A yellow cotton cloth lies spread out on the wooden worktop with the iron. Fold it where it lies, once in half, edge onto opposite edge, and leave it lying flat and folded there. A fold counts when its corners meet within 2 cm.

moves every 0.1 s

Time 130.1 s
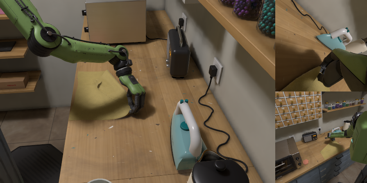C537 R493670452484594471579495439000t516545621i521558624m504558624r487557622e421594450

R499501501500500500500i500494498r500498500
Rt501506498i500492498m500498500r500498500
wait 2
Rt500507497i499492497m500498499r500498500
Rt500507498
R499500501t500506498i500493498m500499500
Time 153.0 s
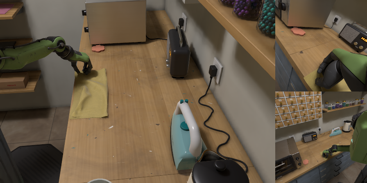C537 R430670524495599513586497551012t516532624i521558626m504560625r488559622e371608444

R501499499499500500500t499504500i500494500m500495500r500494500
R501500499t500504500i500494500m500495500r500494500
R502500499t500505500i500493500m500495500r500494500
Rt500505500i500493499m500495500r500494500
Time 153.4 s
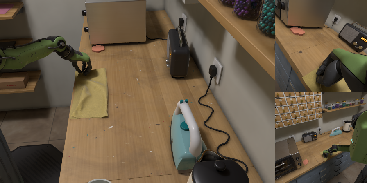C537 R430670523495599512586498551000t515537624i521552626m504554626r488552622e372608444

Rt500505500i500494498m500494500r500494500
Rt500505500m500494500
Rt500507499
Rt500507499m500497499
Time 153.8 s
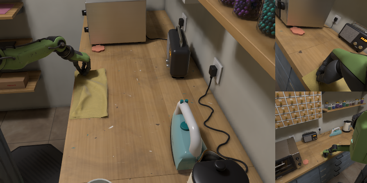C537 R431670523495599512586498551000t515540625i521550625m504549626r488547622e372608444

Rt500508499
Rt501506498i499497499m500497498
R500499500t501513495i499493497m501495497
R500497500t502517493i499490496m501493497
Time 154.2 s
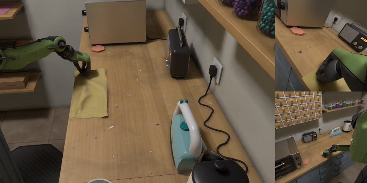C537 R431669523495599512586498551000t515542625i521550626m504548626r488547622e372608444

R501494500500500499500t502516494
R502491499499500499500t501514495i499491497m500494498
R502490498
R503489498499500499500m501495497
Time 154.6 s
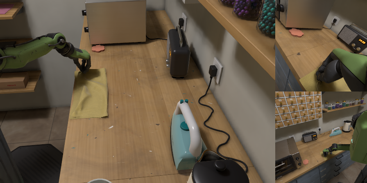C537 R431666523496599511586497551000t515542625i522550626m503547626r488547622e373607442

R502491498
R501495499499500500500
R500499500499500500500
hold
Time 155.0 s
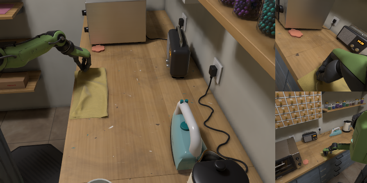C537 R432664522497599510586498551000t515542625i522550626m505548626r488547622e374607442

hold
R504490503500503501500
R506482505500505502500t501513495
R506480506500506502500
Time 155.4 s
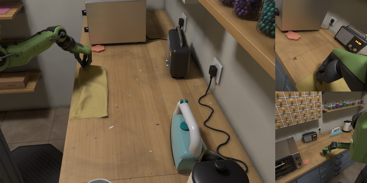C537 R434659523495599510588499547000t515542625i522550626m505547626r488547622e376607443

R504483505500505502500i498492497
R502489503500503501500
hold
R500500500
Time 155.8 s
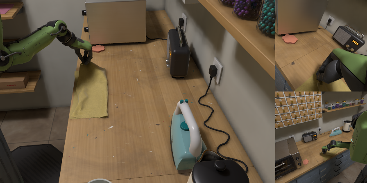C537 R434655525494599511590500544000t515542625i521550626m505547626r488547622e378608444

hold
hold
hold
R497500500501501501500
R494499499502502502500
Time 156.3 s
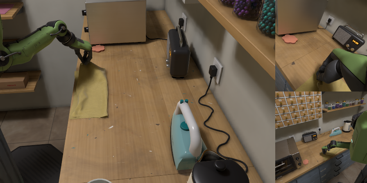C537 R434655525494599512590501543000t515542625i521550626m505547626r488547622e378608444

R493499498502502502500
R494499498501502502500
R496500499
hold
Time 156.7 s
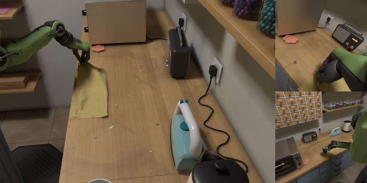C537 R431655524492599513591502541000t515542625i521550626m505547626r488547622e376607443

hold
hold
R496501500501501501500
R492502500502502502500
R493501500501502502500
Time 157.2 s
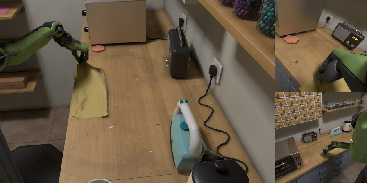C537 R429656524490598515592503539000t515542625i521550626m505547626r488547622e375607442

hold
hold
R501500501
hold
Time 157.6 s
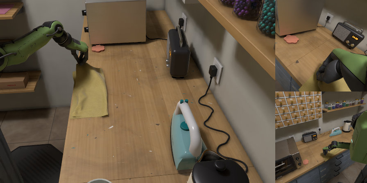C537 R429656524490598515592504539000t515542625i521550626m505547626r488547622e374607443

hold
hold
R497507499
R494515497501499501500
R493519497
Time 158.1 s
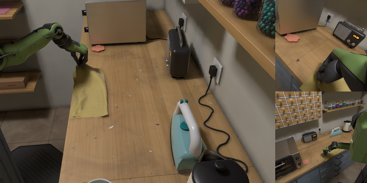C537 R428659524489598515592504539000t515542625i521550626m505547626r488547622e373607442

R494517497500499501500
R495516497500500501500
R496515498
R497514499501500500500
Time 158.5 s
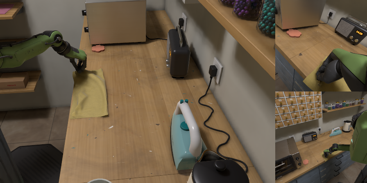C537 R426666522488598516591505540000t515542625i521550626m505547626r488547622e370607443

R498512499
R498507499500500500500
hold
hold
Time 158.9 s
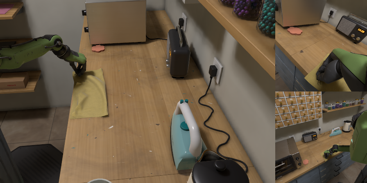C537 R425669522487598516591505540000t515542625i521550626m505547626r488547622e369608443

hold
hold
hold
hold
R498499499500499500500t501511496i499494498m500498498r500502500
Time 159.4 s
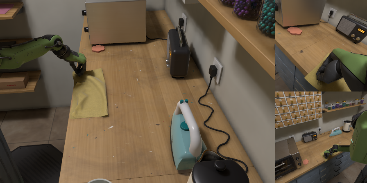C537 R425669522487598516591505541000t515542625i521550626m505547626r488547622e369608443

R496499497t500498499i500507501m499509500r500507500
R497499497499499500500t500484500i501519500m499521500r499523501
R499500498499499500500t500480501i501522500m500524500r499526500
R500500498498498499500t500480500i500517499m500515499r500519500
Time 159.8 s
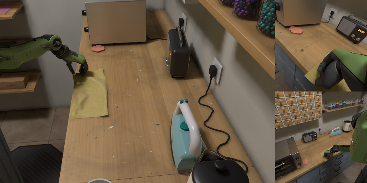C537 R424669521487598515591505542027t515527625i522569626m504569626r487571622e368607442

R501500497498497499500i499510499m500509500r501509499
R501500496498498499500
R500501495498498499500m500503500
R500501494497497499500
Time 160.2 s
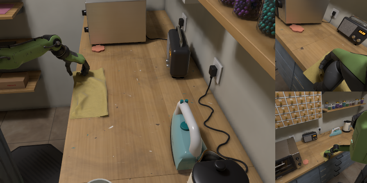C537 R425669519489599511589505545041t515519624i521575626m504575625r488576622e369607441

R500500493497497499500
R500500493498498499500
R499500494499498499500
R499500496
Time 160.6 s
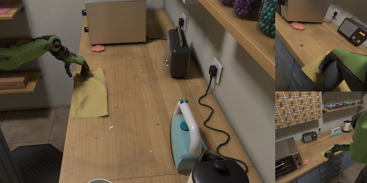C537 R424669516490599508588505548042t515518624i521575626m504575625r488576622e370605439

R498500497
hold
hold
hold
R502500501499500500500
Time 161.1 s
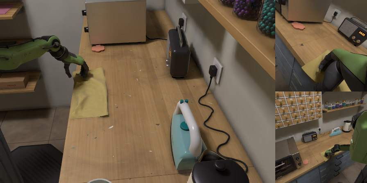C537 R424669515490599508588505548042t515518624i521575626m504575625r488576622e369605438

R505500502
R508500502498499499500
R509500502497498498500
R508500502497498498500
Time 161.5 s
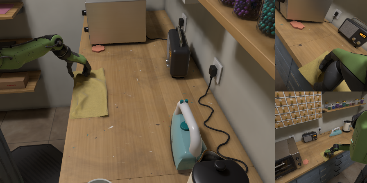C537 R427669516491600504587505550042t515518624i521575626m504575625r488576622e372606440

R506499502498498499500
R504495501499499499500
R502490501499500499500
R501485499499500499500
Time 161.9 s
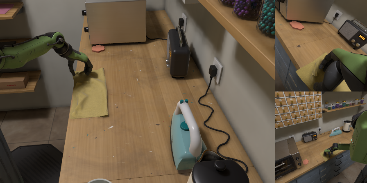C537 R429666516492600502586505550042t515518624i521575626m504575625r488576622e373606440

R500484499499500499500
R500490499
hold
hold
hold
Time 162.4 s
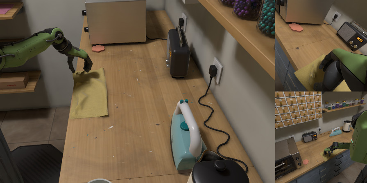C537 R429663516493600501586505550042t515518624i521575626m504575625r488576622e374605439

R501499494500503501500
R503499487500506502500
R506499480500510502500
R507498475500514503500
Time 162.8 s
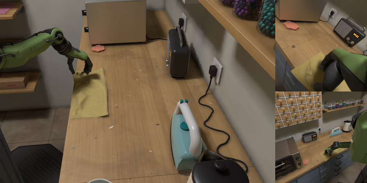C537 R430662511491600502590507543042t515518624i521575626m504575625r488576622e377603435

R508498471500516503500
R508498468500517503500
R507498468500518503500
R506498469501518502500
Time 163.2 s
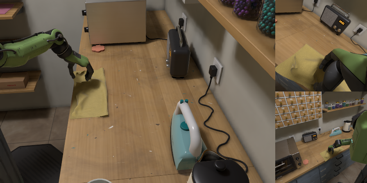C537 R433662498487599505597512519042t515518624i521575626m504575625r488576622e385594424

R506498469501517502500
R506499468500518501500
R505499468499518501500
R504499469500518501500
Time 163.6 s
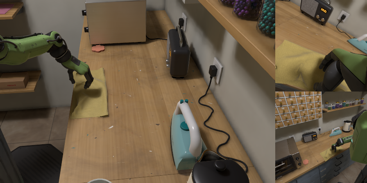C537 R436661484487599509599514493042t515518624i521575626m504575625r488576622e391584416

R502499469500518500500
R502499468500518500500
R501499468500518499500
R500499469500518499500
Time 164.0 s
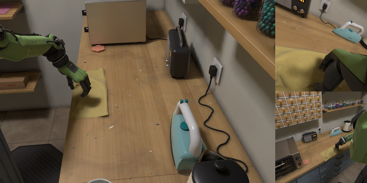C537 R436661471490599513593514467042t515518624i521575626m504575625r488576622e397574411

R500499473500516499500
R499499477499514499500
R499500482499511499500
R499500487500507499500
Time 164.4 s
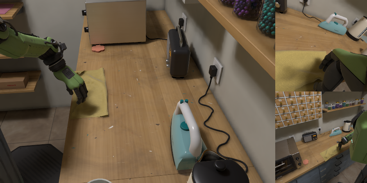C537 R436660461494599515585512448042t515518624i521575626m504575625r488576622e400567408

R500500493
R500500498500501500500
hold
hold
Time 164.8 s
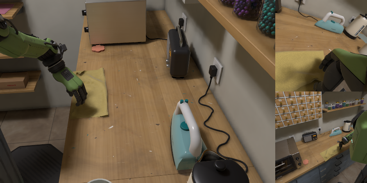C537 R437660459495599515583512446042t515518624i521575626m504575625r488576622e401566408

hold
R499500500499503500500
R498501499499505499500t500501500i500499500r500499500
R498502498499507499500m500499500
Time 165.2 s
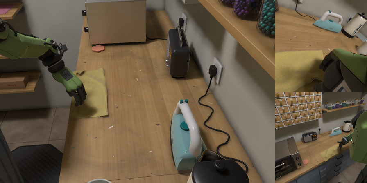C537 R436661459496599514581511442041t515519624i521575626m504575625r488575622e399568408

R499503498498509499500m500500501r500498500
R499504498497512498500t500505500i500497500m500499500
R498504497497514498500t500502500m500497500r500498500
R498504496496515499500t500504499i500497499
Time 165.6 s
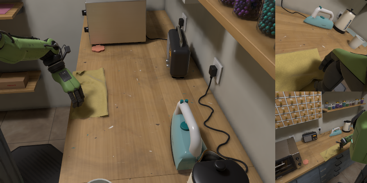C537 R436662457501599511569507428035t515522624i520572625m504573625r488573622e394575410

R498504496495516499500t500501500i500499500m500497500r500498500
R498504497494516499500t500503500i500497500m500499500
R498504497494516500500t500500501i501499501m500498500r500498500
R499505498494515500500t500503500i500498500
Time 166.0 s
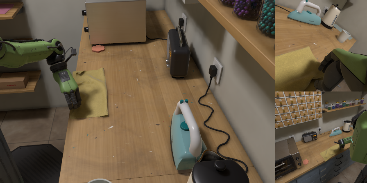C537 R435664455503600502549500413031t515524624i521570626m504571625r488571622e390585416

R499505498494514501500t500499500i500499500m500499500r500498500
R499507498494512502500t499500500m500499500
R499509498495509502500
R500510499497505503500
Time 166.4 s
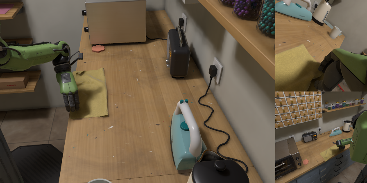C537 R434668454500600494535494406030t515524624i521569626m504570625r488570622e388593423

R500509500498502503500
R500507500499500502500
R500505500499500502500
R500503500
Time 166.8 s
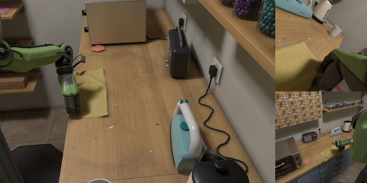C537 R434670455497600492534494406028t514526624i521569626m504570625r488570622e388595426

Rt501499500
R501502498
hold
Rt501494501i500503500m500502500r500503500
R501502496501501497500t501493502
R500502494503503494500t501490502i500504500m500504500r500504500
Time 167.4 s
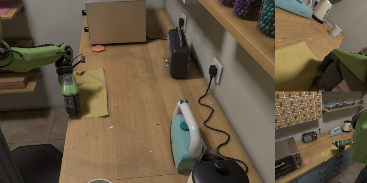C537 R434670455498600493534494406030t515526624i521571626m504571625r488572622e388595426

R500502494503504494500t501488502i500503500r500503500
R501502494502505495500t501487501i500503500m500503500r500503500
R502502494502505495500t500485501i500504500m500504500r500503500
R502502494501505496500t500486500i500502500m500503500
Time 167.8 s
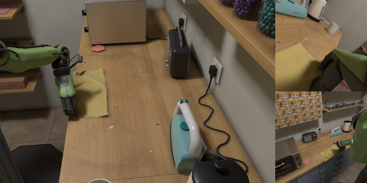C537 R434670453506600498527496404039t515521624i521575626m504575625r488576622e387593423

R502502495501504496500t500483500i500504500m500504500r500504500
R502502495500504497500t500484500m500504500
Rt500485500m500505500
hold
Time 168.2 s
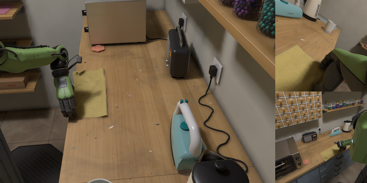C537 R433670452510600498521496402050t516513624i521579626m504579625r488579622e386592423

hold
Rt499490500
Rt499496501i500499500r500497500
Rt499505500i500496499m500499500r500495500
R503500497t500510500i500494499m500498500
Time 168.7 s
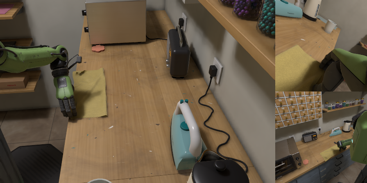C537 R433670452510600499522497402050t516514624i521578625m504580625r488577622e386593423

R504498496m500497500r500497500
R504493496498499499500m500497500r500497500
R503487497498498499500i500499500m500497500r500496500
R501486500498496500500t500505499i500496500m500496500r500496500
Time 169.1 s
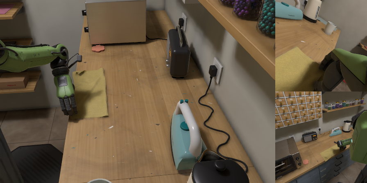C537 R434668452510599497523495403038t516522624i521573625m504577625r488572622e387591421

R501490503500494501500t499498501i500501501m500500501r500501500
R504492507501491502500t499499500m500501500r500499500
R506492510501487503500t500504500i500498500m500498500r500501500
R507492513502485503500t500499500i500499500m500496500r500501500
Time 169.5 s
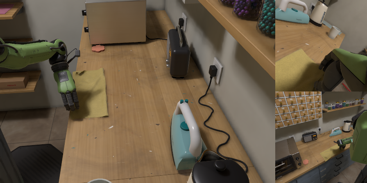C537 R435664454508600499536496407036t515523624i521573625m504576625r488571622e389588419

R507492514502484503500
R507493516502483504500
R507494517501483504500
R508495518502483503500
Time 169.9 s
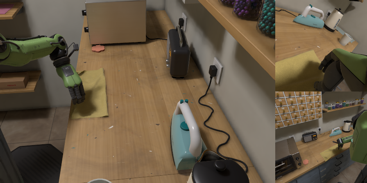C537 R438661461502600503558501418036t515521624i521572625m504572625r488573622e392586418

R508496518502483503500
R507497518502482503500
R506498519502482503500
R505498519501483502500
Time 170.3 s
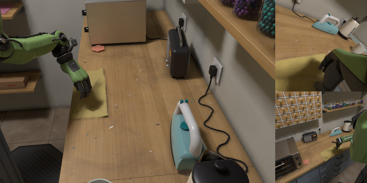C537 R441659469497600505577506437036t515521624i521572625m504572625r488573622e394585418

R505498520501483502500
R505499520501483501500
R505500520502483501500
R504500520501483501500
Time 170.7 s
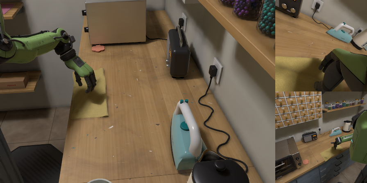C537 R443659478493600505590509458036t515521624i521572625m504572625r488573622e395587420

R503500520501483501500
R502500520501483500500
R502501520501483500500
R501502521501483499500
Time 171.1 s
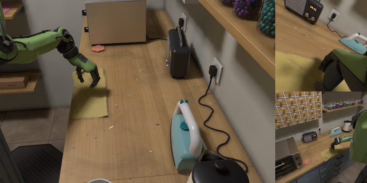C537 R444659486491600504598510483036t515521624i521572625m504572625r488573622e395589422

R501502521501483499500
R500501521501483499500
R499502521501483498500
R498502521500484498500
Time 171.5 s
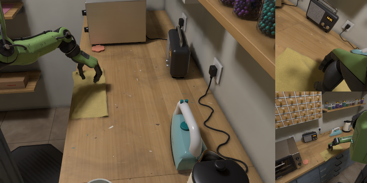C537 R445660495492600503599508509036t515521624i521572625m504572625r488573622e393593425

R497502520500484497500
R497503521501483497500
R496504521501484496500
R496503519500485496500
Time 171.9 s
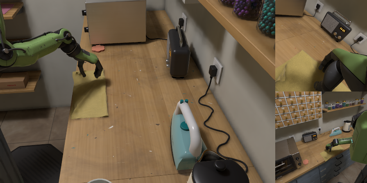C537 R444661504496600502595503532036t515521624i521572625m504572625r488573622e389598430

R496502517500487496500
R496502514500490497500
R496502510500493498500
R498501506501496499500
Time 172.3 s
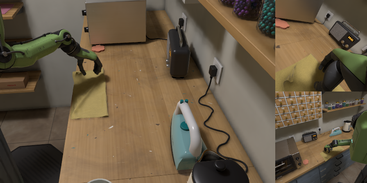C537 R442662510500600501588499547036t515521624i521572625m504572625r488573622e386601433

R499500502501498499500
hold
R500500500500500500500
hold
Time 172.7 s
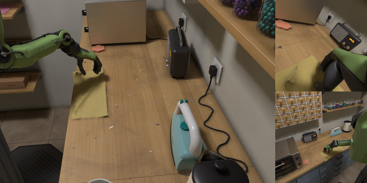C537 R442662511501600502587498549036t515521624i521572625m504572625r488573622e385601433

R499503507500499500500
R498507516501498500500
R498509523502497500500
R499510525502496499500
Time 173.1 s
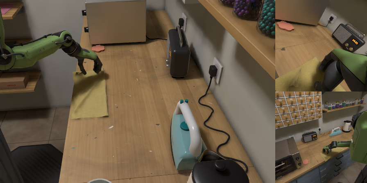C537 R442665516501600503586497551036t515521624i521572625m504572625r488573622e383605439

R499510521501496499500
R499509513
R499508507
R499508503501500501500
